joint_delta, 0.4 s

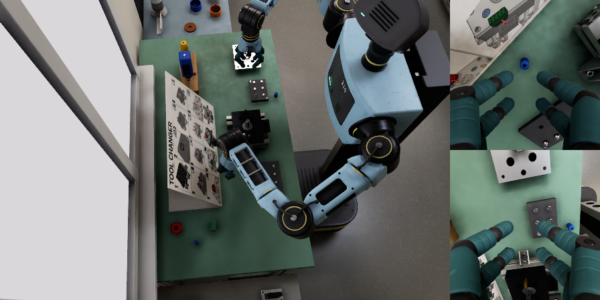R joints 92 82 -98 134 86 -86 -119, 348 -283 1000, 0 0 -100, -99 16 0, 26, tips 19 -21 131, 19 21 131, -19 21 131, -19 -21 131. L joints 68 36 -86 101 -109 85 -69, 445 108 904, 0 0 -100, -70 -72 0, 25, tips 19 21 131, 19 -21 131, -19 -21 131, -19 21 131. Torso joints 758. Base. Camera 482 577 2106, -1 -41 -91, -100 8 -2

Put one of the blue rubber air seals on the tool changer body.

R500500500500500500500501t500500500i500501500m500500500r500500500 L487499492490485482496501t500501500i500500501m500500500r500501500 B500500500
